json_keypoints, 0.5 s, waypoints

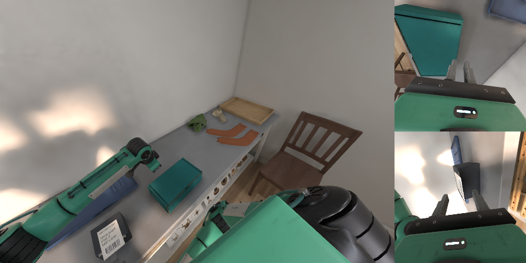R 355 144 93, 96 17 -23, -22 -4 -97, 60. L 613 -94 185, 24 -21 -95, 94 29 17, 18. Base. Camera 128 -45 765, 67 -41 -62, -53 -85 0
{"right": {"points": [239.7, 123.7, 120.2, 363.7, 145.2, 132.0, 346.0, 142.1, 54.1]}, "left": {"points": [584.8, -69.2, 299.0, 631.1, -88.2, 188.3, 595.0, -99.3, 181.7]}, "base": [0.0, 0.0, 0.000]}

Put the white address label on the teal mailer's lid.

{"right": {"points": [281.3, 132.7, 108.0, 402.0, 152.4, 104.2, 391.3, 150.6, 57.5]}, "left": {"points": [585.1, -68.7, 299.0, 622.9, -90.4, 186.7, 603.7, -96.2, 183.3]}, "base": [-0.1, 0.1, 0.000]}
